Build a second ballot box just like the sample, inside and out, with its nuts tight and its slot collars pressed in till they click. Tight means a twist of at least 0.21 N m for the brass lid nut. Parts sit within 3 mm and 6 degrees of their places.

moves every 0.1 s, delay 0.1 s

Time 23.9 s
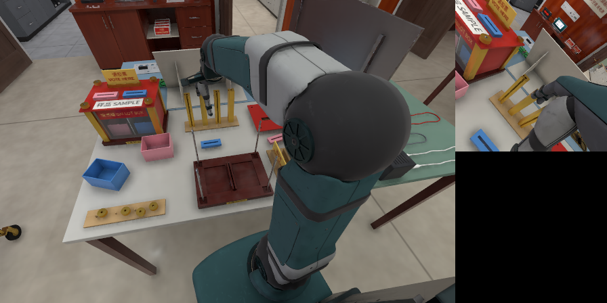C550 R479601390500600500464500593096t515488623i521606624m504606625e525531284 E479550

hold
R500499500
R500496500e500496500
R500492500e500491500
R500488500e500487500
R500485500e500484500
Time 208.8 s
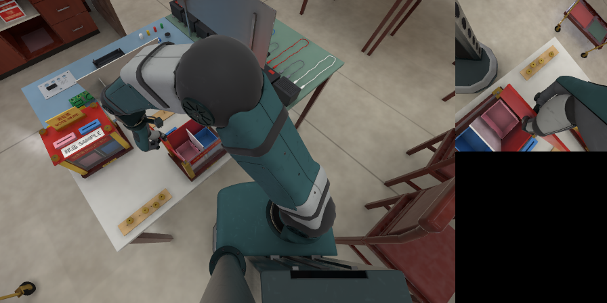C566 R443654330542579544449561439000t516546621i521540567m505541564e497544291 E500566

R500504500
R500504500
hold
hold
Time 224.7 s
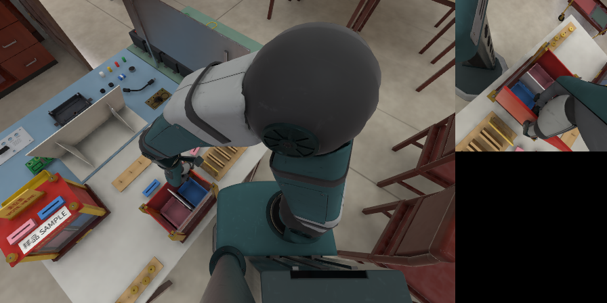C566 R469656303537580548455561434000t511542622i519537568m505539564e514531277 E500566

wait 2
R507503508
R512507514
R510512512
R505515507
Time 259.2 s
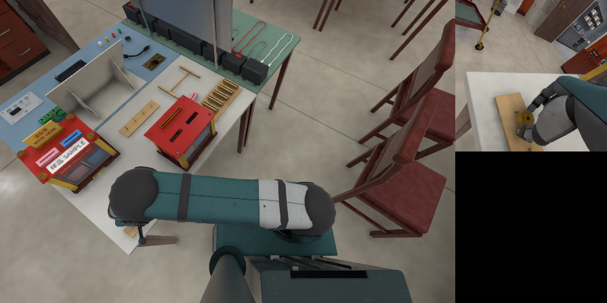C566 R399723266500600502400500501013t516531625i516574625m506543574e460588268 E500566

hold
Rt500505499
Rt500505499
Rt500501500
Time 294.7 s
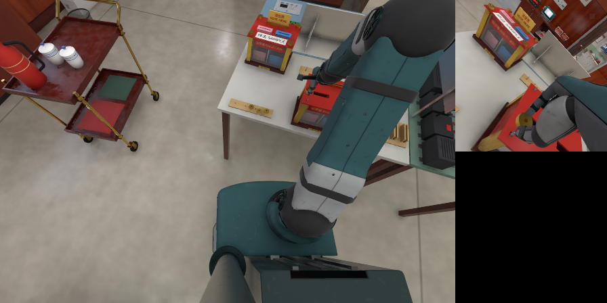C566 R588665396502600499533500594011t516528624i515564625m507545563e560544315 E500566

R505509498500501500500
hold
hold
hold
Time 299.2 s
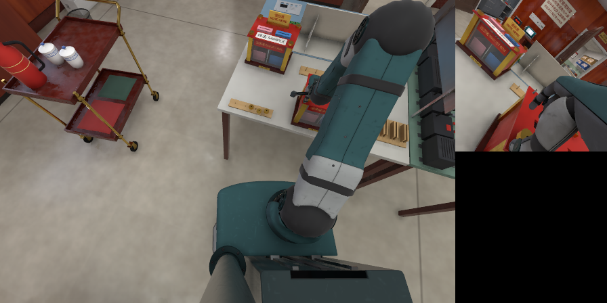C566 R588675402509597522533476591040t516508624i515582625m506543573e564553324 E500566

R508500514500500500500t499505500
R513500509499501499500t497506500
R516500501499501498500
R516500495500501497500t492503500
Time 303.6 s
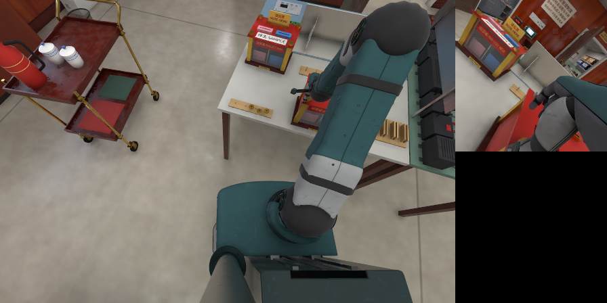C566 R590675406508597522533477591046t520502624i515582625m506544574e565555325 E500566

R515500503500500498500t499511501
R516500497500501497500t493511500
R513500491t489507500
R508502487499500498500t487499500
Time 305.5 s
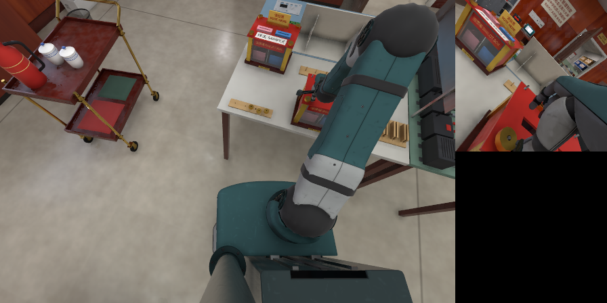C566 R595675402513597521533476591037t510511624i515582625m506544574e566554324 E500566

R487500495501500502500t510501501
R489500499
R495500501t510505500
Rt506507500
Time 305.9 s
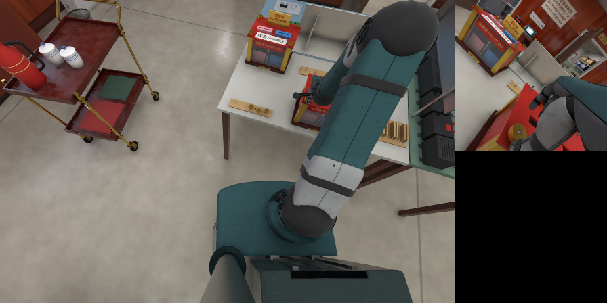C566 R591676400511597521532476592041t517506625i515582625m506544574e565553324 E500566

Rt502508500
Rt499508500
R498499503501500501500t497508500
R494499508501500502500t496508500
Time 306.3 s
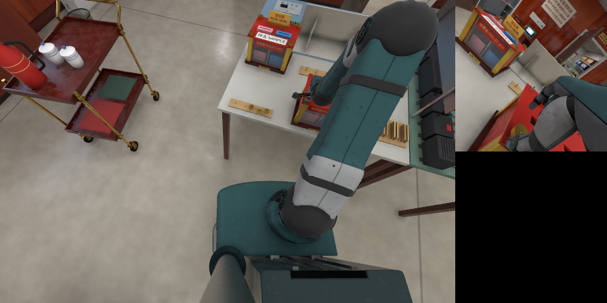C566 R591676400510597522533476591039t521509625i515582625m506544574e565553324 E500566

R494499512t495507499
R498500515501500501500t495507499
R503499515
R509499512500500499500t495505500
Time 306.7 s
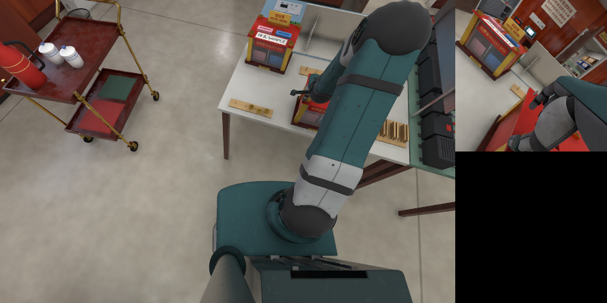C566 R589676404508597522533476591036t519512624i515582625m506544574e564554325 E500566

R513500505499500498500
R515500498499501498500t495498500
R513500493500501498500t494495500
R509501488500500498500t495492500
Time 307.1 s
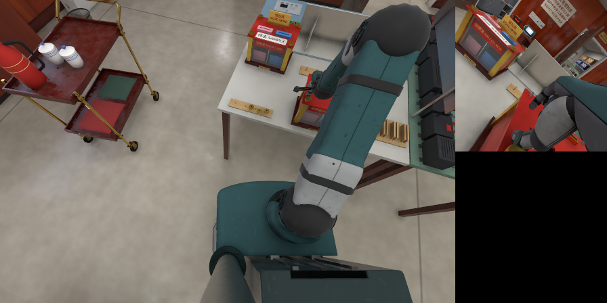C566 R595675406510597522534476591027t517521624i515582625m506544574e566555325 E500566

R503501486499500498500t496490500
R497501486t498488500
R491502488500500501500t500487501
R486501493t503488501
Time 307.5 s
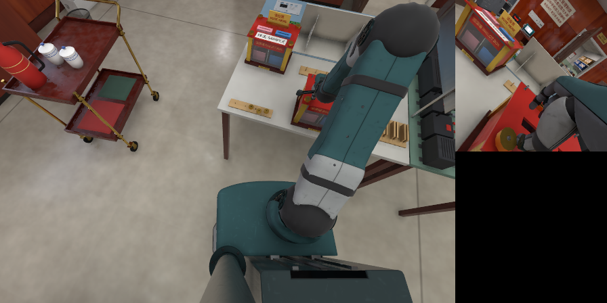C566 R595675401512597521533476591032t510516623i515582625m506544574e566553323 E500566

R485500500501499502500t506491501
R485500506501500503500t508497500
R490500511501500503500t506501500
R497500515t503504500
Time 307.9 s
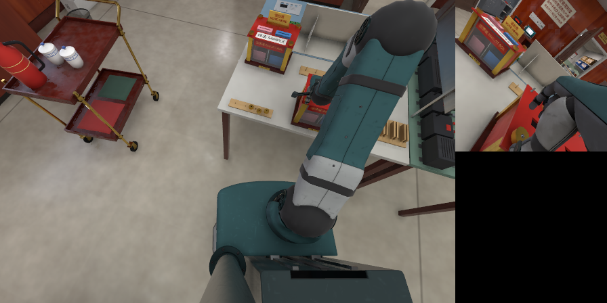C566 R589675402509597522533476591043t515504624i515582625m506544574e564553324 E500566

R503500515t500505500
R509500511500500499500t498507500
R514500505500500498500t497506500
R517499499499500497500t495506500
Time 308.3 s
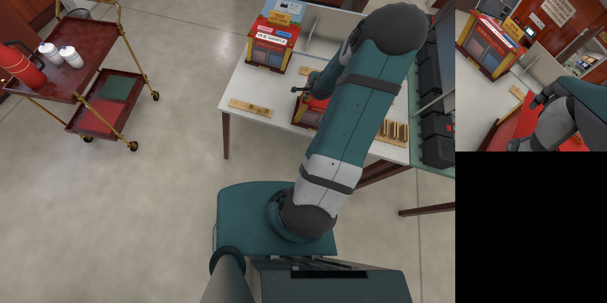C566 R591676407509597522533476591039t521509624i515582625m506544574e565556326 E500566

R516500493499500497500
R510501486499500498500t491498500
R502501483t493495500
R495500484500500499500t497493500
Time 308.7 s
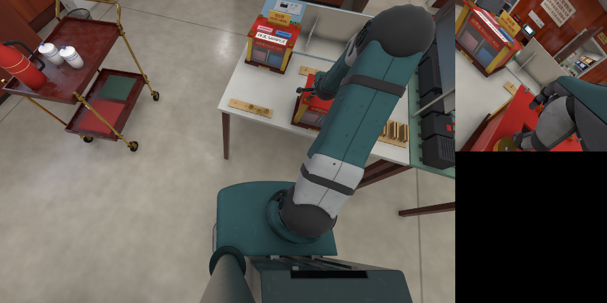C566 R596675404512597521533476591030t513518624i515582625m506544574e567554324 E500566

R490501488500500500500t500492500
R486500494501500502500t502494501
R484500501501499503500t505496501
R485500508501499503500t506499501
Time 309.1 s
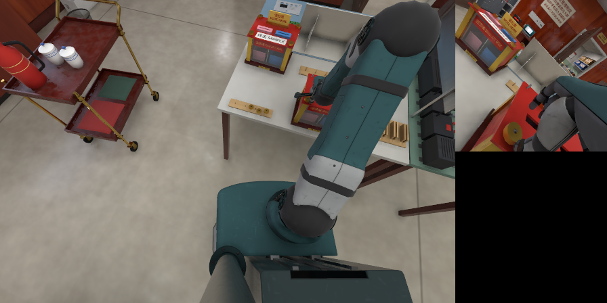C566 R592675400511597522533476591040t509508624i515582625m506544574e565553323 E500566

R490500513t506502500
R497500516t505505500
R504500515t502505500
R510500512t500506500
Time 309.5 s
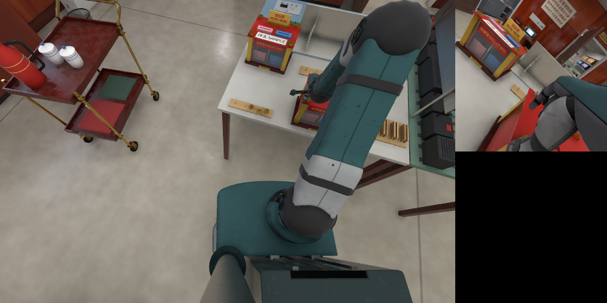C566 R588675404508597522533476591041t517506624i515582625m506544574e564554325 E500566

R514500505500501498500t499504500
R517500499499501497500t496504500
R515501492t494500500
R510501486499500498500t492497500
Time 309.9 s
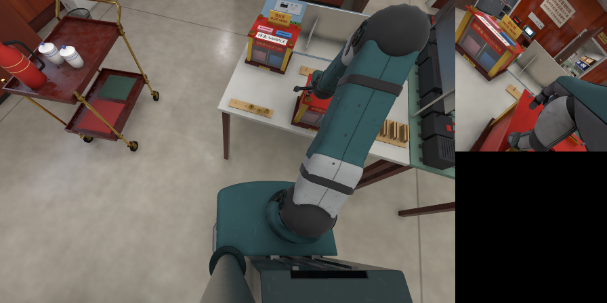C566 R595675407511597522534476591031t521517624i515582625m506544574e567555325 E500566

R503501483499500498500t492493500
R495501484t496491500
R489502486500499500500t499490500
R485501490501499501500t502492500
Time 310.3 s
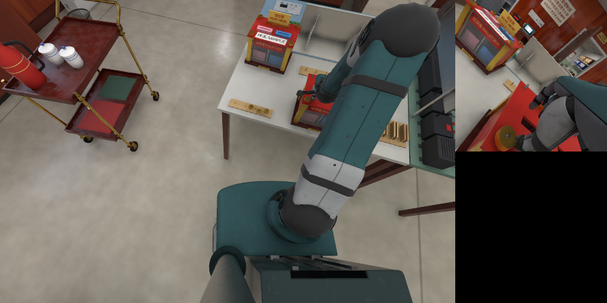C566 R595675401512597521533476591034t510514624i515582625m506544574e566553323 E500566

R486499494501500502500t504495500
R491498496t504498500
R496499497t503502500
R498499499t502504500
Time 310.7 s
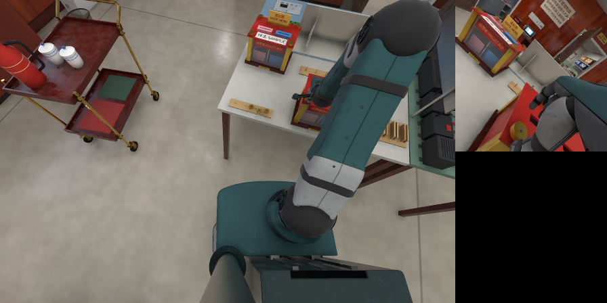C566 R590675398510597522533476591040t514507624i515582625m506544574e565552322 E500566

hold
hold
R500500500500500500500
R500496500t500505500i500495500
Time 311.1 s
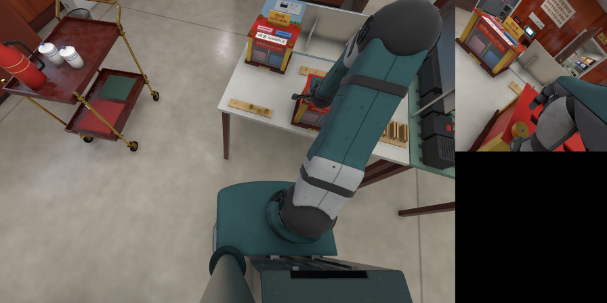C566 R590675398510597522533476591037t515511624i515582625m506544574e564552322 E500566

R500489500
R492486505499498500500
R478489513497495501500t500501500
R466494521495492502500t500505500i500494500m500500499
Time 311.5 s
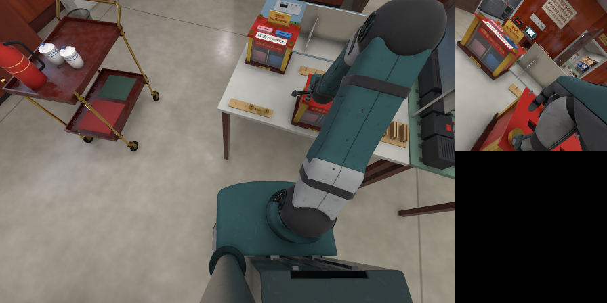C566 R585670401509597520530478593030t515515624i515577625m506544574e561549321 E500566

R458498524495491502500t500501500i500498500m501500500
R454500523495490502500t501507499i501492499m500500498
R452500521494490501500t500499500i500502500m500500501
R451500520494490501500
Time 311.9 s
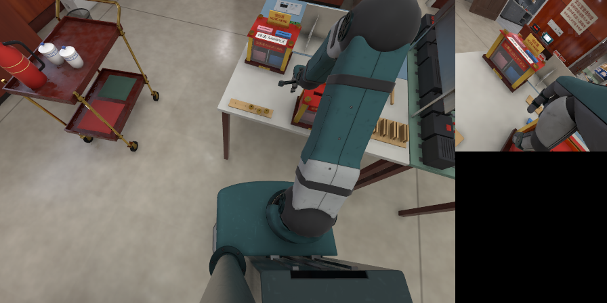C566 R567670410504599513516487598023t516520624i516571625m506544573e554550324 E500566

R450500518495490501500
R449501516495491501500i500502500
R448503514495491501500
R451512511495491501500
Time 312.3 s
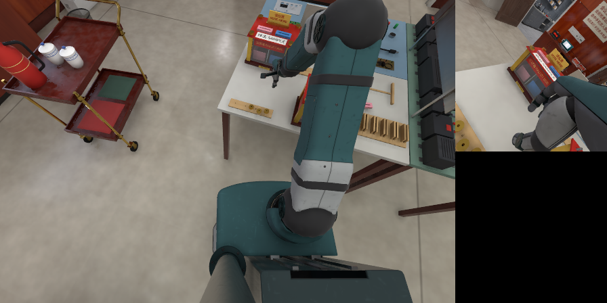C566 R545671417502600505502495600028t515517624i515576625m506544575e545553327 E500566

R457525507495492500500
R468536505497494500500
R482545503
R492550501500499501500
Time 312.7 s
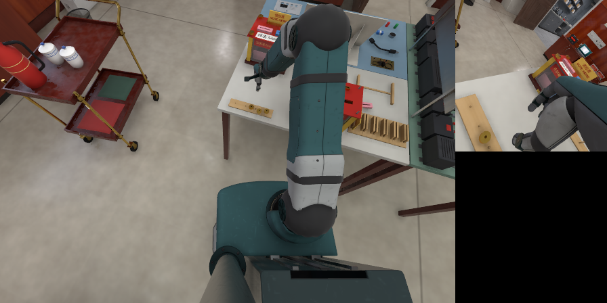C566 R532685419502600500493500600028t515517624i515576625m506544575e539563336 E500566

R497551500
R499549499
R500545499
R501537499
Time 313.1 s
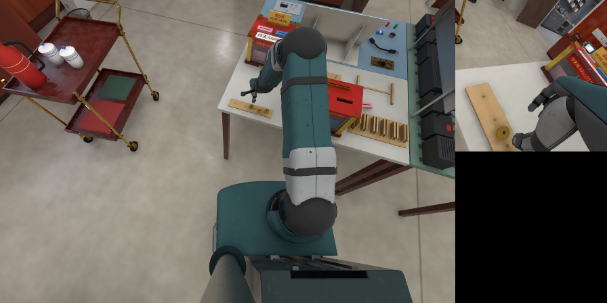C566 R531707419502600499493501600028t515517624i515576625m506544575e538579344 E500566

R501525499
R500513500
R500505500
R501502499500500500500
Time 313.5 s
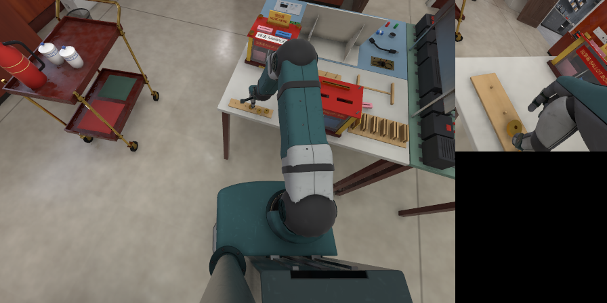C566 R531714419502600500493500600028t515517624i515576625m506544575e538585346 E500566

hold
R500499500
R500502500
R501508499
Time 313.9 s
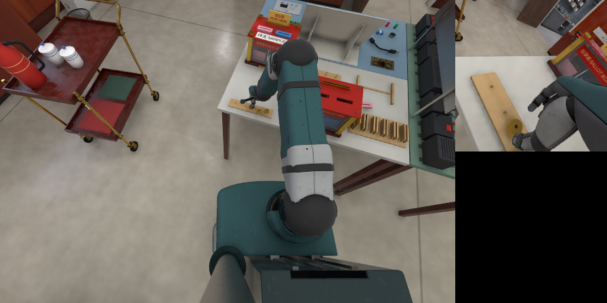C566 R531715419502600500493500600028t515517624i515576625m506544575e538585347 E500566

R501513499
R501515500
R501514500
R501512500
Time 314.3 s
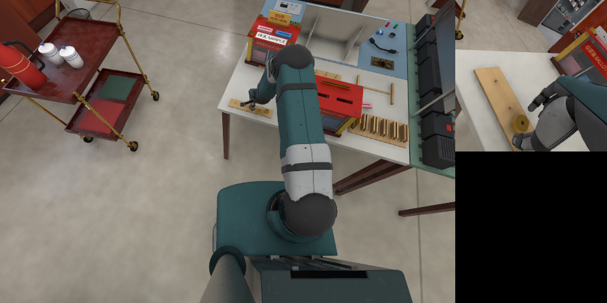C566 R532721418502600500493500600028t515517624i515576625m506544575e538590348 E500566

R500509499
hold
hold
hold
hold
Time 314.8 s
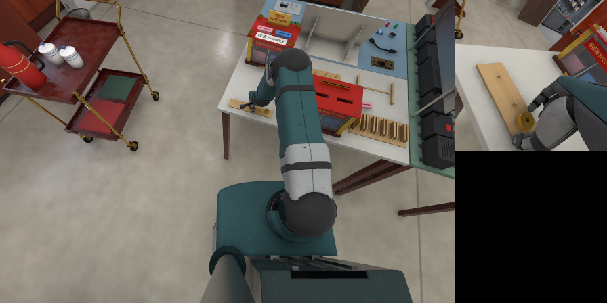C566 R532723418502600500493500600028t515517624i515576625m506544575e538592348 E500566

hold
R501500500
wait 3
Rt500505500i500496500
hold
Ri500496500
Rt500504500i500496500
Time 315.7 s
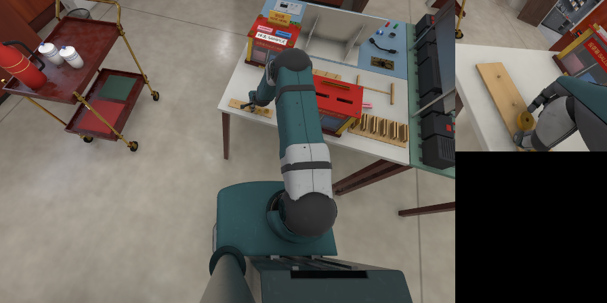C566 R532723418502600500493500600022t515521624i515573625m506544575e539592348 E500566

Ri500496500
Rt500503500i500496500
Rt500503500i500496500
Rt500503500i500496500
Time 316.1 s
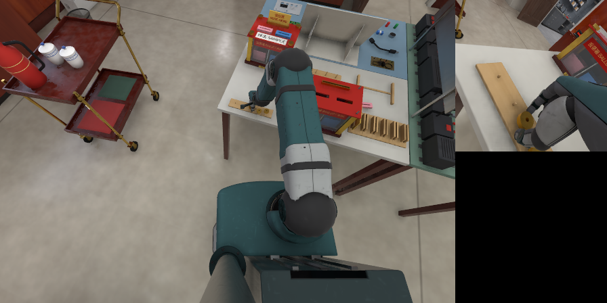C566 R532723418502600500493500600016t515525624i515569625m506544575e539592348 E500566

Rt500503500i500496500
Rt500503500i500495500
Rt500504500i500499500
Rt500503499i500496499m500500499
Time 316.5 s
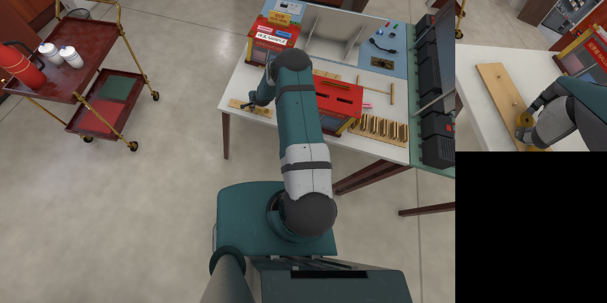C566 R532723418502600500493500600013t515527624i515566626m506544575e539592348 E500566

Rt500508498i501490497m500500497
Rt501513496i502485495
Rt501514496i502485495m500500497
Rt501515496m500500497
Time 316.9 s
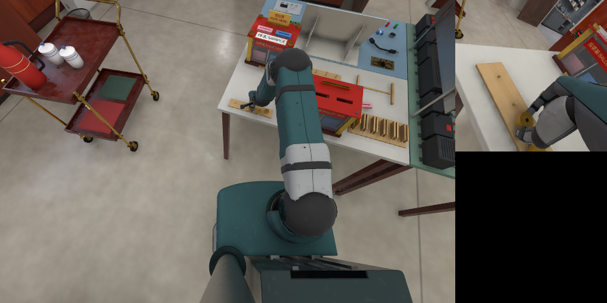C566 R532723418502600500493500600011t516528624i515564625m507544572e539592348 E500566

Rm500500497
Rm500500497
Rm500500497
R500496500
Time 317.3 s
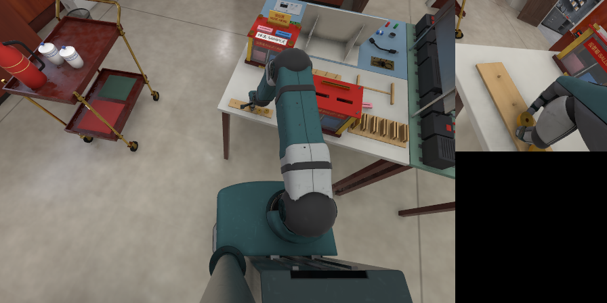C566 R532723418502600500493500600011t516528624i515564625m507544568e539592348 E500566

R501488500m500500497
R507480503501501500500
R519474508500503500500m500500497
R529471511500505500500
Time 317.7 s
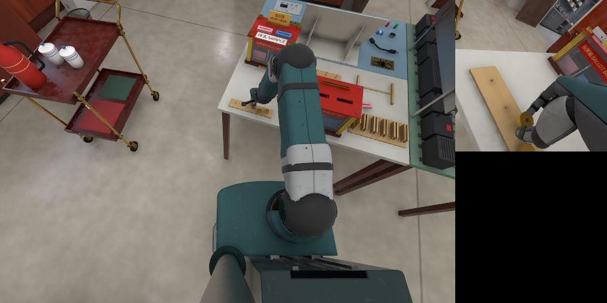C566 R536715420502600500495500600011t516528624i515564625m507544564e541586347 E500566

R536470513500506500500
R539470513500507500500m500501499
R541469512500507500500
R542469510500507500500
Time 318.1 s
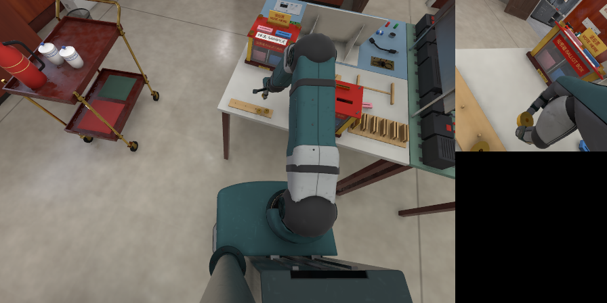C566 R552702425502600500506500600011t516528624i515564625m507545563e549579344 E500566

R542470509499507500500
R542470508499507500500
R542470507500507500500
R543471505500507500500
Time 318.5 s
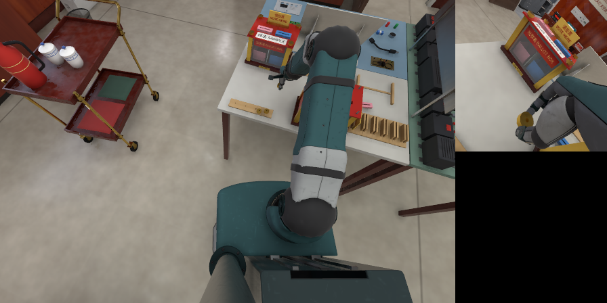C566 R569689429502600499516500599011t516528624i515564625m507545563e556573340 E500566

R543470505500507500500
R543470503500507500500
R544471502500506499500
R542473501500506499500
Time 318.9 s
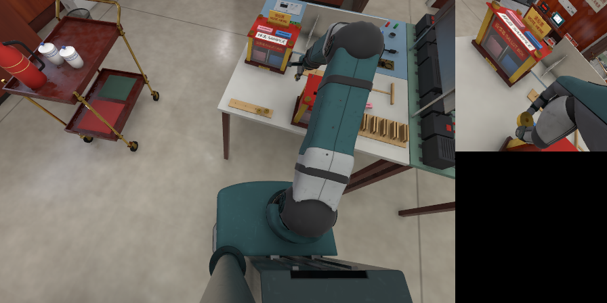C566 R588676431502600499526500596011t516528624i515564625m507545563e563568336 E500566

R539474500500506500500
R531480499500505500500
R521490499500503500500
R511497499
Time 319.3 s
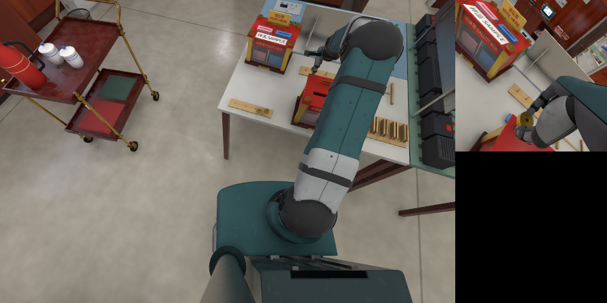C566 R601668431501600499533501594011t516528624i515564625m507545563e568567334 E500566

hold
hold
hold
R500505501
